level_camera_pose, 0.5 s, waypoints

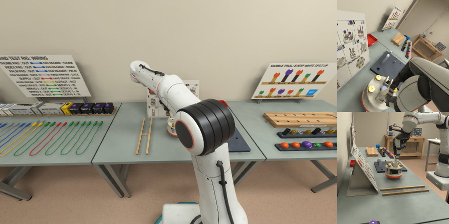R 17 435 564, 7 100 1, 100 -7 5, 4, tips 22 48 176, 22 83 177, 9 64 90, -14 61 79, -31 59 72. Base. Camera 620, 0 62 78, 100 0 0
R504609391507600501600493505004t500500500i500500500m500500500r500500500l500500500 B500500500

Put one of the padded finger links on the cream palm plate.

R504609391507600501600493505008t500497500i499503500r500500499l501500500
